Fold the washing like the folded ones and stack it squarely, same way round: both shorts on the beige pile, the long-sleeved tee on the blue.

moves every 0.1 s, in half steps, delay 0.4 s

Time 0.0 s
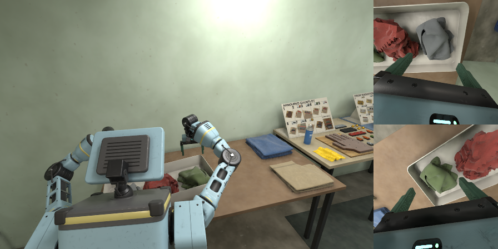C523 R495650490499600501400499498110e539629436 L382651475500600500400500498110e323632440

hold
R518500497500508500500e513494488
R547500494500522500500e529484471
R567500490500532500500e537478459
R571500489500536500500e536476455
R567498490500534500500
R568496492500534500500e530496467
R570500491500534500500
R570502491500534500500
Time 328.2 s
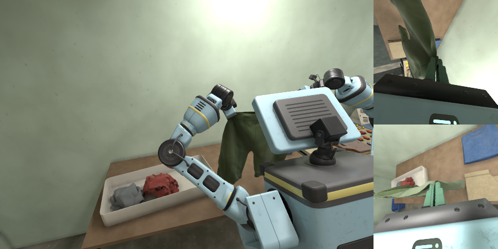C523 R632583483456570556590533529002e716592438 L547583468529570566472441575005e478586393

hold
hold
R500514483497500499500 L500520483499500503500
R498528468497500497500 L499538466496498506500
R498534462494500496500 L498546458496498506500
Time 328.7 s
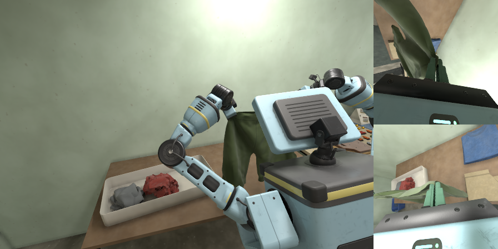C523 R632583483456570555590533529002e716592438 L547583468529570566472441575005e478586393

R498532464494500496500 L498544458496498506500
R499534466494500496500 L498544462494498507500
R501536465494500496500 L498544464494498507500
R502536462494500496500 L500542463494500507500
R501536465494500496500 L501542465494500507500e491504482
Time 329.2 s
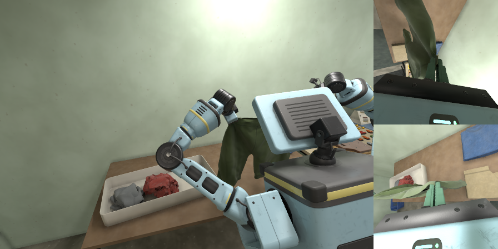C523 R632589477457573553590532528002e718593437 L546591461526572565473441576005e475589389

R498540479494500496500e509508496 L500546478495498504500
R499548496494500496500 L499552496494500502500
R500550506494500496500 L497554508493500503500
R500552511494500496500 L496554512493500503500
R498550522 L494548524
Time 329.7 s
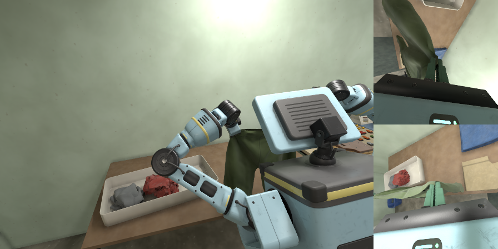C523 R632599468460577550591530527002e721596436 L546603452520576561475443579005e472591386

R496548538499500498500 L491546536498500501500
R491546547 L490546545
R490546549499502498500e494514511 L489546548
R489546548 L490546549e503518518
R490544545500500500500 L492546549498500501500
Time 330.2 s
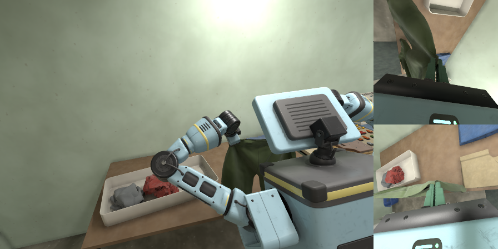C523 R631612471462580546592529526002e722602438 L545616455519579558476447581005e471596389

R492544544 L493544546
R495548545 L492548544
R493546546500500500500 L490544545
R493546546499500498500 L490544545500500500500
R495548545 L493548546
